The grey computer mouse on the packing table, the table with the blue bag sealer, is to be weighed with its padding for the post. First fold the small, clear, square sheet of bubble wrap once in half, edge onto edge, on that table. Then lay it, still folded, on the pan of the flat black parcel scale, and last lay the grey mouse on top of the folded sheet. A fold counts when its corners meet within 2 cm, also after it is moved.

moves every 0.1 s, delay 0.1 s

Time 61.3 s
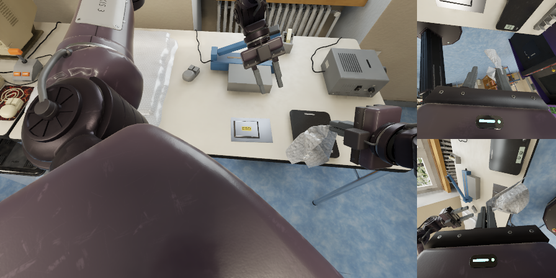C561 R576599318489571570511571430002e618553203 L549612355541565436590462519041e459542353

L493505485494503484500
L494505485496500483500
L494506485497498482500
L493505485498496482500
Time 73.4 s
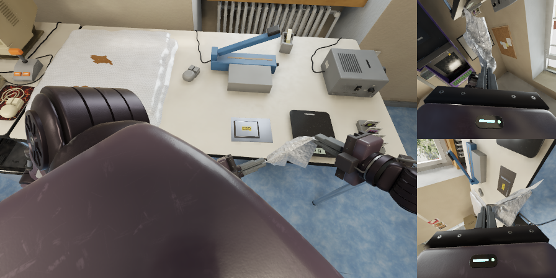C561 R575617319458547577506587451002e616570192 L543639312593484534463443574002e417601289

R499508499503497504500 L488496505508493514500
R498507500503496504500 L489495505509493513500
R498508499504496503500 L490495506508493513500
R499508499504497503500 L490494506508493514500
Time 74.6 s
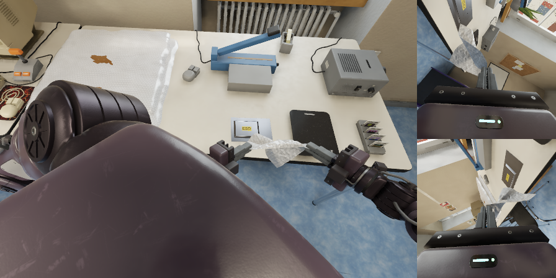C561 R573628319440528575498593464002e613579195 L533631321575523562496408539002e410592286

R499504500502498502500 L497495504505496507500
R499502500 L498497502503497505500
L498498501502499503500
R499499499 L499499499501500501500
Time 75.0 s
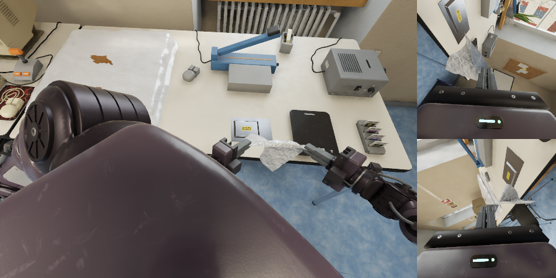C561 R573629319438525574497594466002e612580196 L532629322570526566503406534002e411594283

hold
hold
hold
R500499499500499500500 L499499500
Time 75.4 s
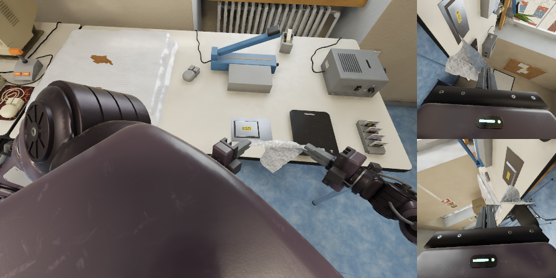C561 R573629319438525574497594466002e612580196 L532629322570526567503406534002e411594282

hold
hold
hold
hold
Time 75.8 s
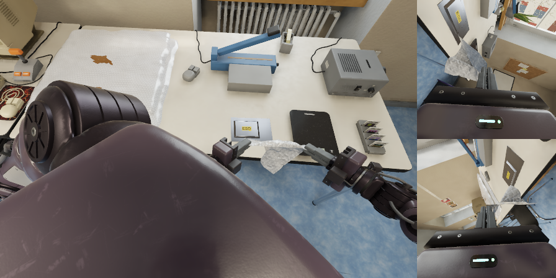C561 R573629319437525574498594466002e612580196 L532629322570526567503406534002e411594282

hold
hold
hold
hold
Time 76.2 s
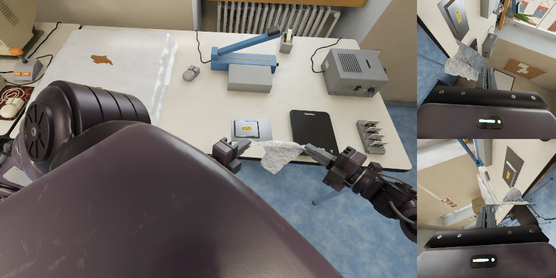C561 R573629319437525574498594466002e612580196 L532629322570526567503406534002e411594283

hold
hold
hold
R499504493503501500500 L499504492503500499500
R498509485506502499500 L498509484505501499500
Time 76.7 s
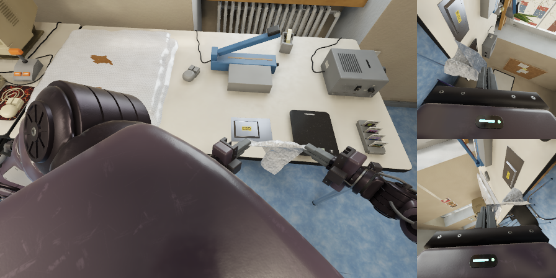C561 R573629319437525574498594466002e612581195 L532629322570526567503406533002e411595281

R498514476508503498500 L498513477508502499500
R498518473509503498500 L497518474509502498500
R498526479 L498526480
R499533489501501500500 L499533489
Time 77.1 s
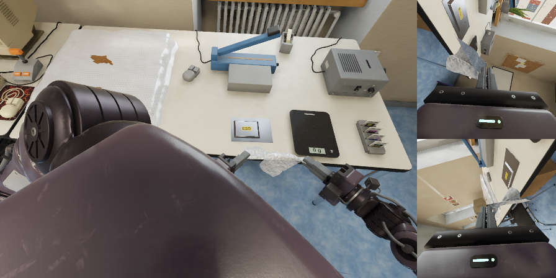C561 R572637309441518579499597477002e609585187 L531637313572517567501403523002e413597276

R499535497498500500500 L499536496498501500500
R500534502497500500500 L499534502496501501500
R500526514496500500500 L500525515496500501500
R501516527495500500500 L501516528495500501500
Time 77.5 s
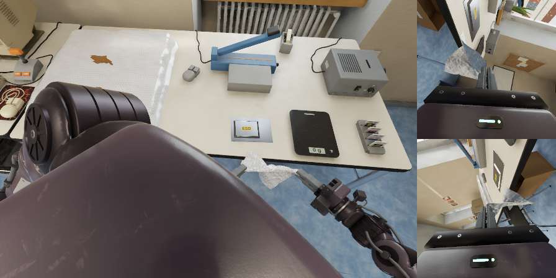C561 R573652309441519578498597474002e606591193 L531652312572519566502403526002e417601275

R503510535495501500500 L502511534495500501500
R503508536495501500500 L502509535495500500500
R502504535495500500500 L502504535495500500500
R503499535495500500500 L502499535495500501500
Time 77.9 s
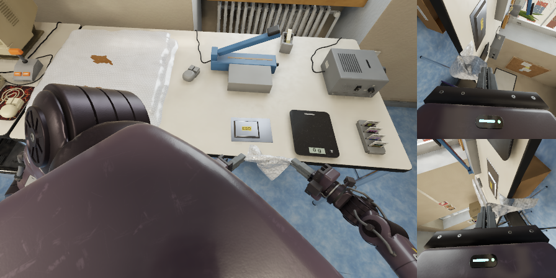C561 R574657324441525577497594467002e603593209 L532657327572524565502406533002e417602283

R503495534495500500500 L502495534495500501500
R503492534494501500500 L502493533495500501500
R503491534494501500500 L503491534495500501500
R503492533494500500500 L503492533494500500500
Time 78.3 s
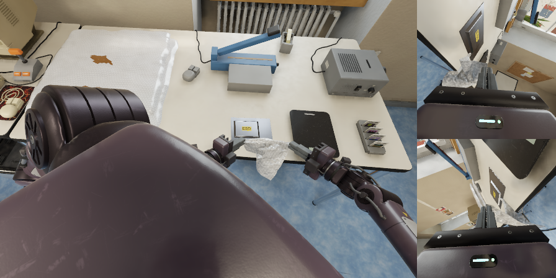C561 R575655340441531574497591459002e599590225 L533655343572530563503409541002e417599293

R503494529494500500500 L502493529494500500500
R502495524495500500500 L501494525495500501500
R501495517496500501500 L501496517496500501500
R501496511497501500500 L501497511
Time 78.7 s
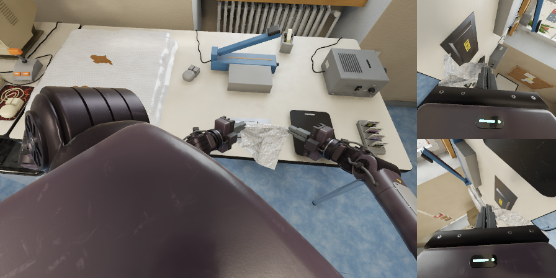C561 R576653352440537571497588452002e592586239 L534653356572536560503412548002e417596301

R501497505 L501497505499500500500
L500498500
hold
hold
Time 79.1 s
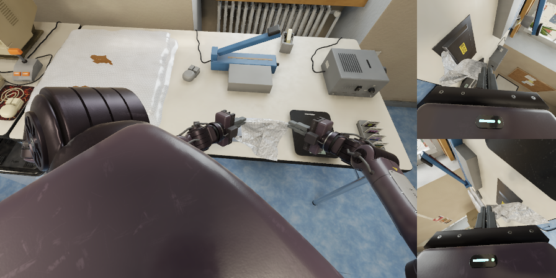C561 R576652355441538571497587450002e591585241 L535652358572537559504413550002e417596302

hold
hold
L500500498
hold
hold
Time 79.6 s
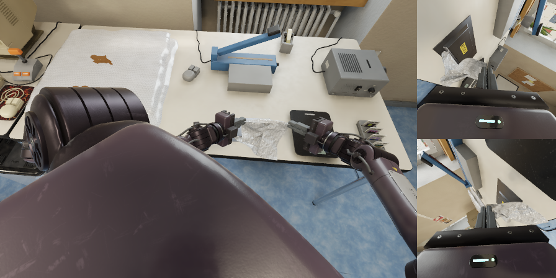C561 R576652355441538571497587450002e591585241 L535652358572537559504413550002e417596302

R500489494499501500500 L500491494500502499500
R499477490499503499500 L500482490499503498500
R499466485499504498500 L500474486498505497500
R498459482498505497500e530485466 L500470483498506497500e488475515
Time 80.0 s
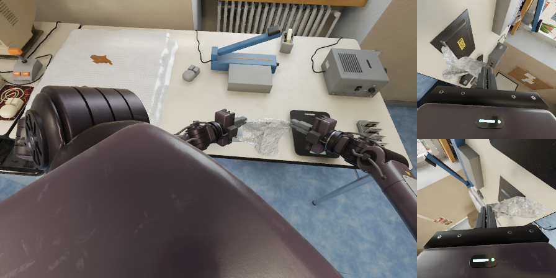C561 R576644352444540573496586449002e600583230 L535646354575536555503414551002e413591303

R498456481497505497500e526482468 L500469482498506497500
R497458481497505497500e521482472 L500471483496507496500
R497463481496506496500 L501477481492508494500
R497468480494507495500 L503483479489509493500
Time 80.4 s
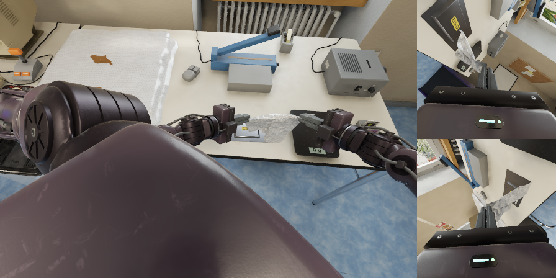C561 R575627345453546575496584446002e609577220 L535634348582534546504417555002e409581309

R497470479494508494500 L503486479488509492500
R497470479494508494500 L503487478487510492500
R497469479493508495500 L503487478487510493500
R497469479493508494500 L503486478487509493500e497492499
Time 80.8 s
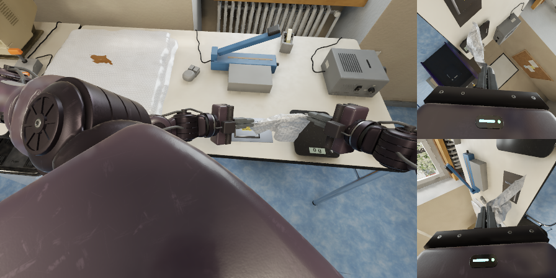C561 R575614336467557575496579439002e615569211 L537628339591531527504429570002e407571313

R497472480493508494500 L504486480486508493500e495502490
R497473482493507494500 L504487481486507492500e496510485
R498475484493506494500 L505488483486506492500e499514486
R498476486493506494500 L507489484485506492500
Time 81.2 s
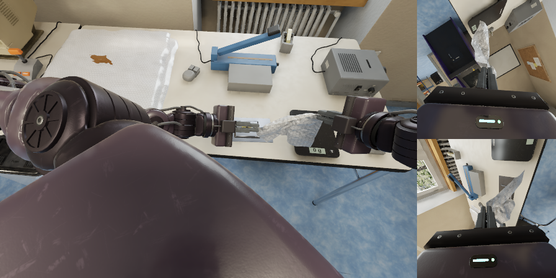C561 R574600327483568571495572430002e617557210 L539622330597522509505447584002e405573308

R498477486493506494500 L508489484485505492500
R498477486493506495500 L507489485486504492500
R499480486494506495500 L506489486488504493500
R498483488495505495500 L505491488489504494500
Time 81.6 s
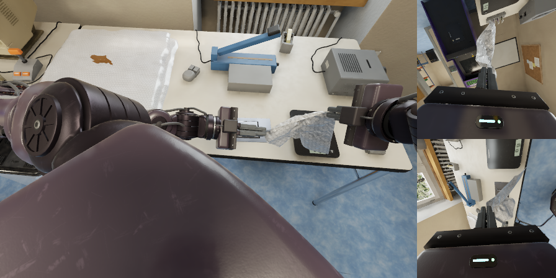C561 R573591321496576565494565424002e617547215 L543618324599511498506465594002e406576307

R499486491496503497500 L503493491492503495500
R499490493497502498500 L502495494495502497500
L501498495497501499500
hold
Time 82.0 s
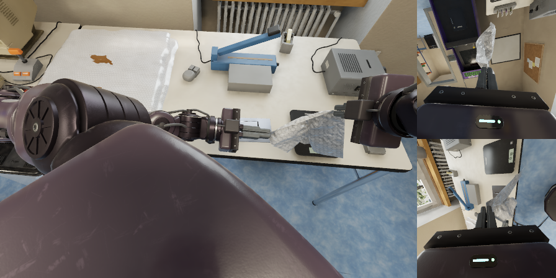C561 R573586319501578562494562422002e615542218 L544616321600505494507474596002e407578306

R500499498
R500499498 L500499499
hold
hold
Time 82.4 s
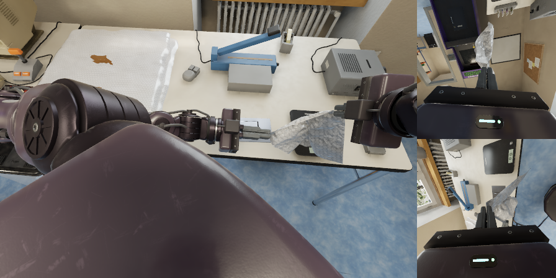C561 R573586319501578562494562422002e615543218 L544616321600505494507474596002e407579306

hold
hold
hold
hold
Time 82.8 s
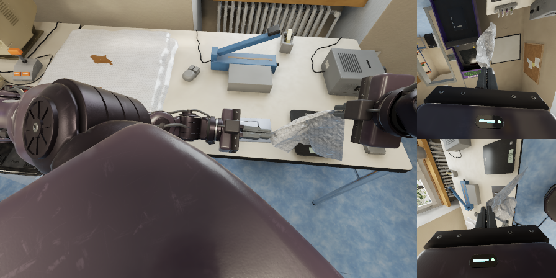C561 R573587319501578562494562422002e615543218 L544616321600505494507474596002e407579306

hold
L499499499500500500528
hold
L500499498
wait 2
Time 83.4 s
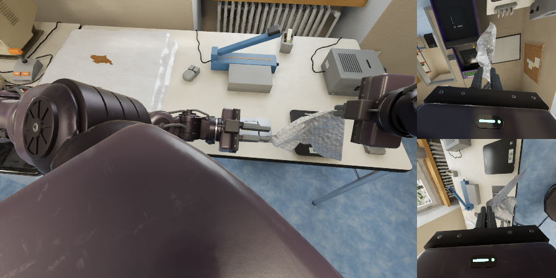C561 R573586319501578562494562422002e615543218 L544616321600505494507474596030e407578306

hold
L497499499500500499510
L486500500
L478505500499500499500
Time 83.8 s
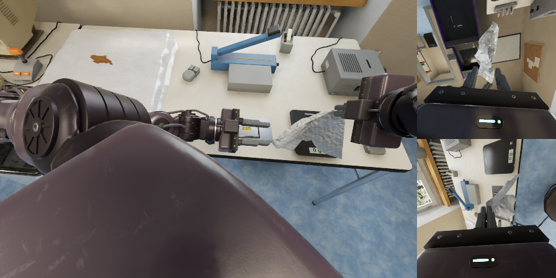C561 R573587319501578562494562422002e615543217 L541616321600505494507474596040e405577305

L485520498495501495500
L497536497492501490500
L505545496490502487500
L507546495490502488500
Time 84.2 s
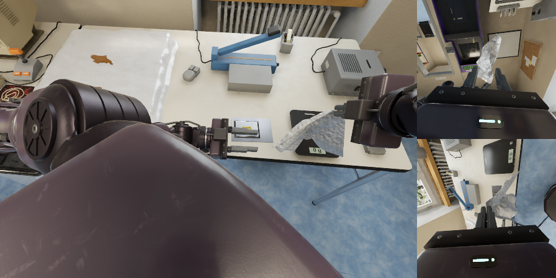C561 R573586319501578562494562422002e616543218 L538630321599490492506484599040e410588301

L507540495491502490500
L506533495492502491500
L504525495494501494500
L502517497497501496500
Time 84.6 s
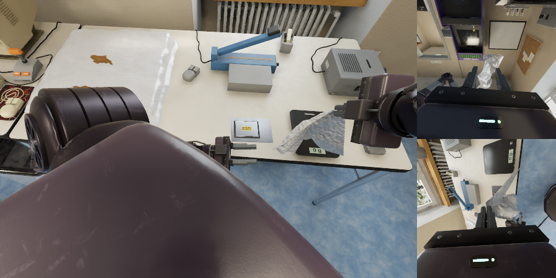C561 R573586319501578562494562422002e615543218 L541646319597475492507495600040e421603298

L501508498
L500502499499500500500
hold
hold
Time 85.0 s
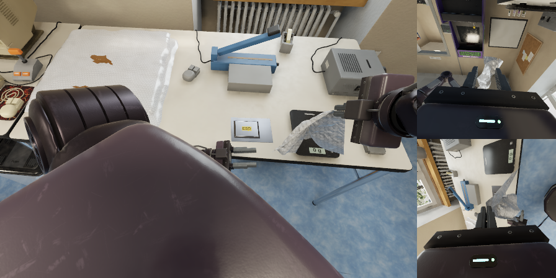C561 R573586319501578562494562422002e615543218 L541648319596473492508497600040e424605298

hold
hold
L500499500
hold
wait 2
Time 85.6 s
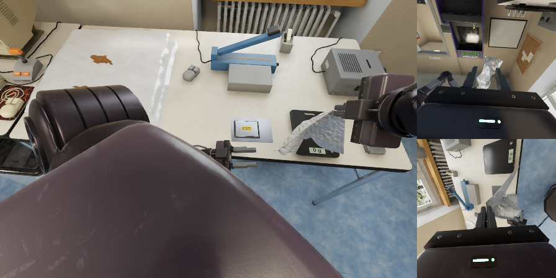C561 R573586319501578562494562422002e615543218 L541648319596474492508497600040e423604298

R500499498500496500500 L500499499
R501498498500491500500
R502497498500487500500 L500499499
R501497498500484500500
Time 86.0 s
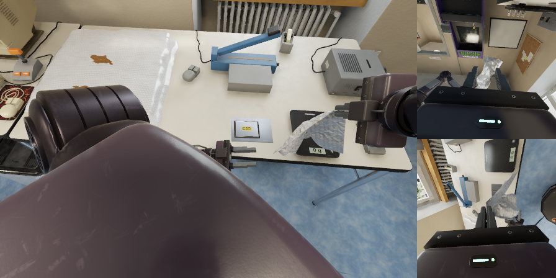C561 R573586319493579561504562421002e616544215 L541648319596474492508497600040e424604298

R501497498500483500500e502499491
R501497497500482500500
R502496497500482500500
R502497497500483500500
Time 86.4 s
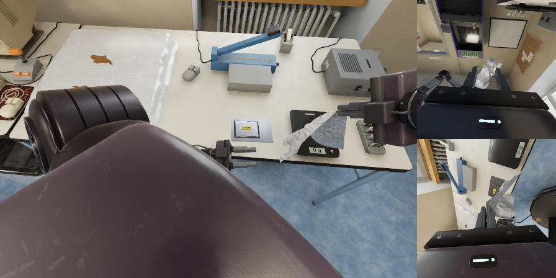C561 R574585318477579557525561425002e617544211 L541648319596474492508497600040e423604298

R501497497500483500500
R501497497500483500500
R501497497500482500500
R501497497500482500500
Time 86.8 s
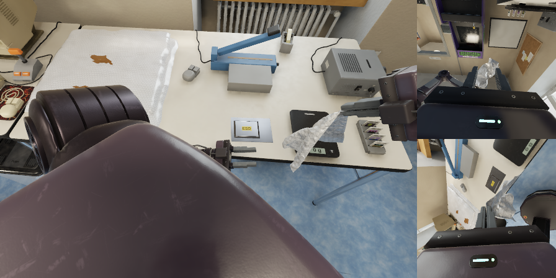C561 R574584318463579549544561435002e617543212 L541648319596474492508497600040e423604298

R501497498500483500500
R501497498500483500500
R501497497500483500500
R501498497500482500500
